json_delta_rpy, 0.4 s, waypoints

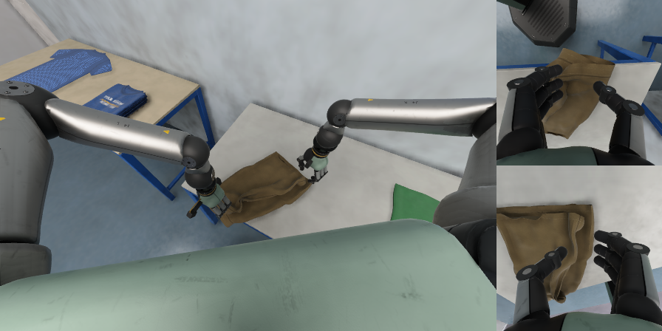R 438 -316 940, 0 -1 -100, -84 -55 1, 42, tips 0 -28 144, 23 31 146, 0 31 146, -23 31 146. L 350 86 947, 0 0 -100, 70 72 0, 47, tips 0 32 144, 23 -34 146, 0 -33 146, -23 -34 146. Base. Head -8 58. Camera 123 -11 1566, 52 -7 -85, -14 -99 0

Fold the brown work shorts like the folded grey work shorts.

{"right": {"position": {"x": 19.0, "y": -12.6, "z": -58.1}, "rotation": {"roll": 0.1, "pitch": 0.1, "yaw": -0.5}, "grip": 0.41, "thumb": {"thumb_x": 0.0, "thumb_y": -7.7, "thumb_z": 1.1}, "index": {"index_x": 0.0, "index_y": 3.0, "index_z": 0.5}, "middle": {"middle_x": 0.0, "middle_y": 2.6, "middle_z": 0.5}, "ring": {"ring_x": 0.0, "ring_y": 2.1, "ring_z": 0.5}}, "left": {"position": {"x": 3.2, "y": -80.3, "z": -57.2}, "rotation": {"roll": 0.0, "pitch": 0.3, "yaw": 12.7}, "grip": 0.41, "thumb": {"thumb_x": 0.0, "thumb_y": 4.0, "thumb_z": 1.0}, "index": {"index_x": 0.0, "index_y": -0.1, "index_z": 0.3}, "middle": {"middle_x": 0.0, "middle_y": -0.1, "middle_z": 0.3}, "ring": {"ring_x": 0.0, "ring_y": 0.9, "ring_z": 0.3}}}
